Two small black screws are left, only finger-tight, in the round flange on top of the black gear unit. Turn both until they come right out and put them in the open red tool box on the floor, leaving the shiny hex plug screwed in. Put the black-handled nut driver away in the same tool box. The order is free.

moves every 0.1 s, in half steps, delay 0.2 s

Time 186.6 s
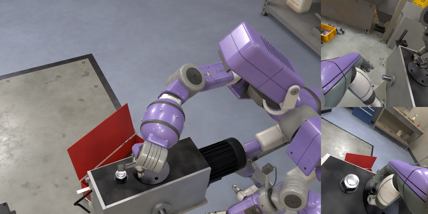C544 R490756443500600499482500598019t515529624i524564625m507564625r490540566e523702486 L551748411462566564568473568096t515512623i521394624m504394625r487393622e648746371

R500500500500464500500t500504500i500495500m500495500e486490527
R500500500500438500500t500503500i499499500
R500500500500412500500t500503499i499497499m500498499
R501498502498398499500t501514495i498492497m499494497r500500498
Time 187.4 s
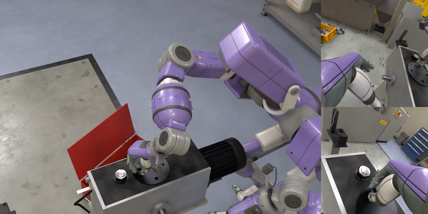C544 R490757443501600500407501537007t516536623i524558625m506557624r490540563e514697509 L551748411462566564568473568096t515512623i521394624m504394625r487393622e648746371

R499498502501396498500t501519493e469564599
R498498501500398500500t500518494i498489496m500492497r500500497
R498498501498400499500t500516494i498490496m500493497
R497498503499398498500t500515495i498492497r500501497
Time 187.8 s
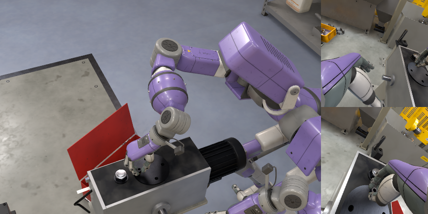C544 R490757444500600501407501464006t516536624i524557625m506558624r490540560e508708528 L551748411462566564568473568096t515512623i521394624m504394625r487393622e648746371

R498500501501398498500t500513495i498493497m500495497
R496500501501398498500t499511496i498494498m500495498r500501498
R496500501499402498500t499510497m500496498r500501498e497528512
R496498501499402498500m500495498
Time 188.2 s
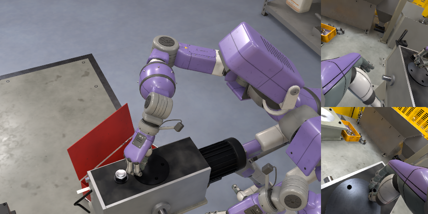C544 R490757444500600502455502411007t516536624i525557625m506558625r490542557e507715539 L551748411462566564568473568096t515512623i521394624m504394625r487393622e648746371

R494498498499402498500t499511496r500501499
R494500498501400498500
R496500499501400498500
R497498497499430498500t498510496m500496498e500506437
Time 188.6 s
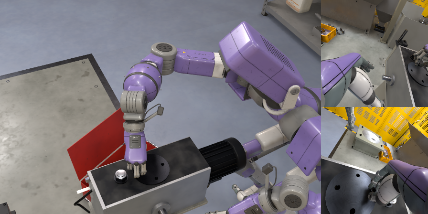C544 R489756444499600501524501403007t516536624i525558626m506558625r490543556e506721534 L551748411462566564568473568096t515512623i521394624m504394625r487393622e648746371

R499498498499470498500
hold
Rt498512496i498492497m500495498
Rt498511496i498493497
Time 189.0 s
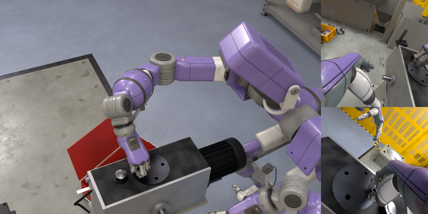C544 R489756444499600500554500416007t516536623i525558626m506558625r490543556e506722526 L551748411462566564568473568096t515512623i521394624m504394625r487393622e648746371

Rt499504499i499497499m500498499
R497498497501506498500t500499500i500501500m500501500
R499498498501518498500t500499500i500501500
R498500499501532498500t500499500i500502500m500502500
R500502500502558499500t500498500i500502500m500503500
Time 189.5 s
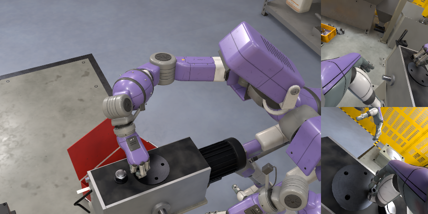C544 R489756444499600500551500414010t517534624i525560626m506558625r490543556e506722526 L551748411462566564568473568096t515512623i521394624m504394625r487393622e648746371

R501502502500584500500t500497500i500503500m500504500e502476563
R501500502500600500500
R504500501498602499500i499503500m500502500r500499503
R504500499498598499500t499499500r500499505
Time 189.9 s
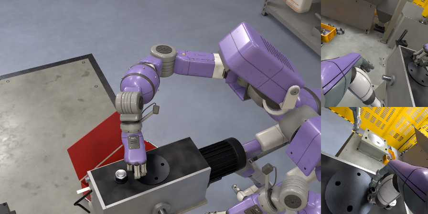C544 R489756444499600502497502400016t516531624i525563626m506562625r490543556e507718538 L551748411462566564568473568096t515512623i521394624m504394625r487393622e648746371

R502500501498596499500r500499505
R501498498498600499500m500501501r500499506e503462470
R501500498500602500500r500499505
R501498498500606500500r500499504
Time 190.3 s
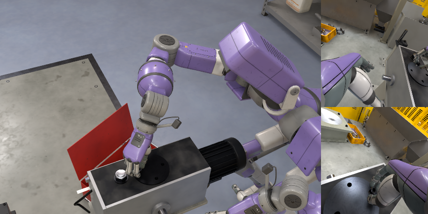C544 R490757444501600501433501425019t516530624i524565626m506563625r490541561e508711538 L551748411462566564568473568096t515512623i521394624m504394625r487393622e648746371

R501500498500606500500t500499501e505476418
R501500498500606500500
R502500499502606501500r500500501
R502502499502604499500e519496401
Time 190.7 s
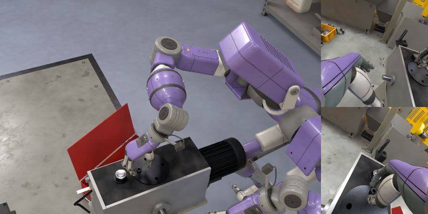C544 R490756444501600499400501491020t515529625i524565626m506564626r490540565e509706522 L551748411462566564568473568096t515512623i521394624m504394625r487393622e648746371

R502502499502606499500
R501500498502604499500e530496411
R501502498502604499500e536494413
R501500498502602501500e545482419
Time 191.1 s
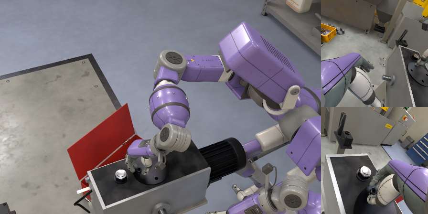C544 R490756443501600499416501554020t515529625i524565626m506564626r490540566e512706508 L551748411462567564568473569096t515512623i521394624m504394625r487393622e648746371

R502502501502602501500e553476418
R501498498500578500500e547480432
R499496498499538502500
hold
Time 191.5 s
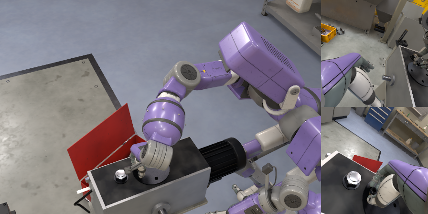C544 R490757443500600500478501598020t515529625i524565626m506564626r490540566e523702487 L551749411462567564568473568096t515512623i521394624m504394625r487393622e648746371

R500500500500500500500
hold
Rt500502500i500498500m500499500
R502502501500498500500t500506500i500494500m500494500
R502502501500496500500t500506500i500494500
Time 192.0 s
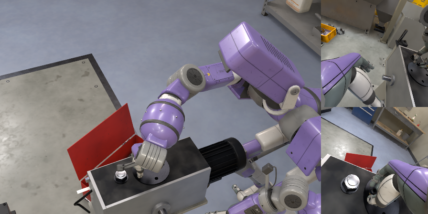C544 R490756443500600499483501598020t515529625i524565626m506564626r490540566e524702486 L551748411462566564568473568096t515512623i521394624m504394625r487393622e648746371

R502500501500486500500t500506500i500493500m500494500
R500498500500474500500t500506499i500498499m500499499e490492520
R500500500500448500500t500505498i499496498m500497498
R500500500500420500500t500510496i498495497m500495497r500500497
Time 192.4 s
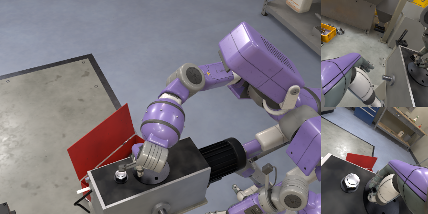C544 R490756443500600499476501597010t515534625i524559626m506559626r490540566e522700488 L551748411462566564568473568096t515512623i521394624m504394625r487393622e648746371

R501498502500402500500t501513495i498492497m500493497
R501500502501398498500i499493498r500500497e469482585
R501500502501396498500r500500497e461510591
R499500502500398500500r500500497e460528594
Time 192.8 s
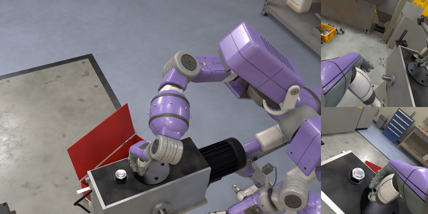C544 R490756443500600500426500567007t516536624i524559625m506558625r490540564e517695502 L551748411462566564568473568096t515512623i521394624m504394625r487393622e648746371

R499500502498396499500t500512496r500500497e460548601
R499500502498398499500e465564596
R498500501500398500500r500501497
R498500501500396500500
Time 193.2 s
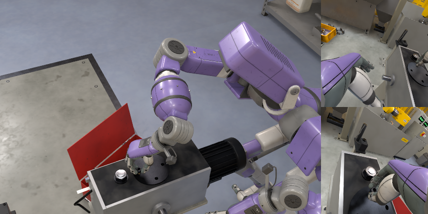C544 R490756443501600500400501499007t516536624i524558625m506558625r490540560e509704522 L551748411462566564568473568096t515512623i521394624m504394625r487393622e648746371

R499500502500396500500
R499502502501396498500r500501498
R498502501501398498500
R496500499499400498500
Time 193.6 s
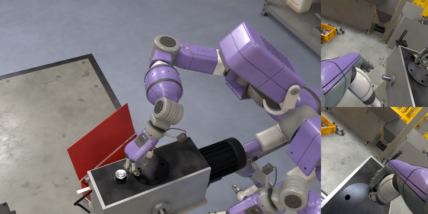C544 R490756444500600501427501431007t515536624i524558625m506558625r490541557e508712537 L551748411462566564568473568096t515512623i521394624m504394625r487393622e648746371

R496502499499400498500
R498502499499402498500
R498502499501400498500
R499500498501398498500e494516427
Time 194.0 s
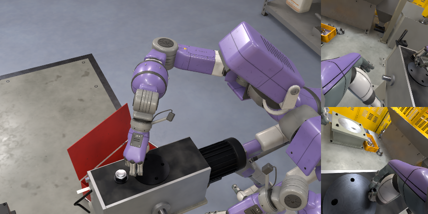C544 R489756444499600501490501401007t515536624i524558625m506558625r490542556e507719538 L551748411462566564568473568096t515512623i521394624m504394625r487393622e648746371

R499498498500416500500
R501496498500454500500
R500494500500484500500
R500490500
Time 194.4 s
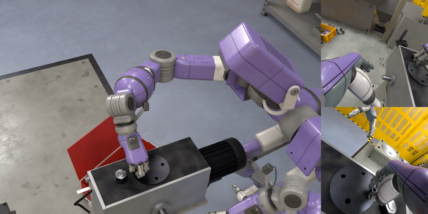C544 R489756444500600500551500414007t515536624i524558625m506558625r490542556e506722526 L551749411462567564568473568096t515512623i521394624m504394625r487393622e648746371

R500486500
R500482500
R500484500
R500490500t502512496r500501500
